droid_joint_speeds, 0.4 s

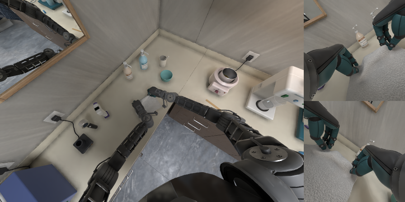R joints 16 37 -45 81 88 -7 -50, 575 -163 923, 40 29 -87, 71 50 50, 1, tips 16 36 125, 22 52 126, 3 52 126, -13 47 122. L joints 21 3 -66 72 -48 -68 94, 534 -39 923, 50 7 -87, -85 -16 -50, 2, tips 15 -36 124, 21 -54 126, 4 -51 126, -13 -48 122. Torso joints 557. Base. Camera 213 -24 1696, 35 -16 -92, -41 -91 0

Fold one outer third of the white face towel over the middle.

[-0.21, 0.04, 0.28, 0.30, -0.68, -0.13, 0.60, 1.00, 0.000, 0.000, 0.000, 0.000, 0.000, 0.000, 0.000, 0.000, 0.000, 0.000, 0.000, 0.000, -0.01, 0.08, -0.04, 0.30, 0.02, -0.18, -0.13, 1.00, 0.000, 0.000, 0.000, 0.000, 0.000, 0.000, 0.000, 0.000, 0.000, 0.000, 0.000, 0.000, 0.001, 0.000, 0.000, 0.000]
